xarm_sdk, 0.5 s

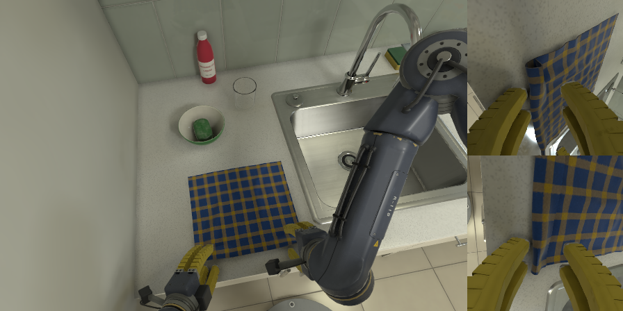R 407 -12 32, 43 -4 -90, 88 -21 43, 38. L 450 210 38, 55 -47 -69, 74 -10 67, 37. Camera 319 165 719, 48 -16 -86, -38 -92 -4
right.set_servo_cartesian([407.3, -12.0, 32.4, 154.8, -3.0, 78.2])
right.set_gripper_position(290)
left.set_servo_cartesian([450.5, 210.4, 38.2, 136.0, 16.7, 66.5])
left.set_gripper_position(288)

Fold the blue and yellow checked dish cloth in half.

right.set_servo_cartesian([389.7, -15.4, 55.4, 164.6, -5.3, 78.3])
right.set_gripper_position(281)
left.set_servo_cartesian([439.7, 212.3, 59.0, 134.0, 15.8, 66.8])
left.set_gripper_position(275)
